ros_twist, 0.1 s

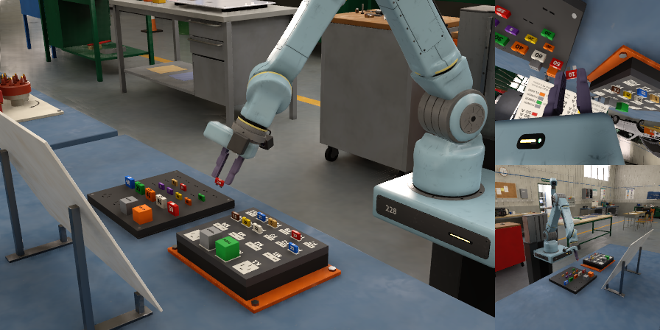R 549 -160 85, 43 -17 -89, -45 81 -38, 18. Base. Camera 1204 792 537, -56 -75 -35, -80 60 -2

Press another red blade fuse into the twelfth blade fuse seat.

twist: {linear: {x: 0.016, y: 0.187, z: 0.002}, angular: {x: 0.75, y: -0.30, z: -0.78}}
gripper: {position: 0.000}
cmd_vel: {linear: {x: 0.000, y: 0.000}, angular: {z: 0.00}}
